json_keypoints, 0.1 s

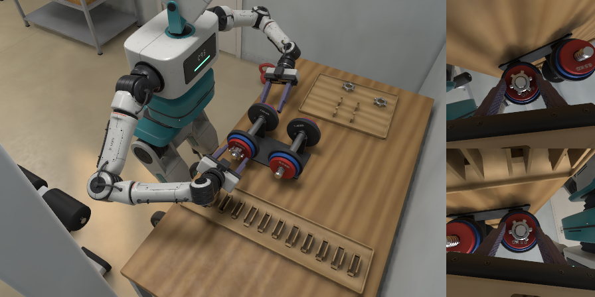R 372 -172 86, -9 91 -41, -96 3 28, 70. L 379 101 86, 9 -91 -41, 96 -3 28, 70. Base. Camera 713 -831 988, -33 56 -76, 87 49 -1
{"right": {"points": [382.6, -281.1, 135.2, 415.0, -173.3, 73.7, 328.3, -170.6, 99.2]}, "left": {"points": [367.8, 209.8, 135.1, 421.9, 99.4, 98.5, 335.2, 102.5, 72.8]}, "base": [0.0, 0.0, 0.000]}

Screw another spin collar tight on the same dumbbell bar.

{"right": {"points": [375.1, -280.4, 136.9, 416.5, -172.8, 80.6, 326.9, -170.0, 92.6]}, "left": {"points": [375.2, 210.2, 136.2, 422.8, 99.8, 91.5, 333.1, 102.9, 80.0]}}
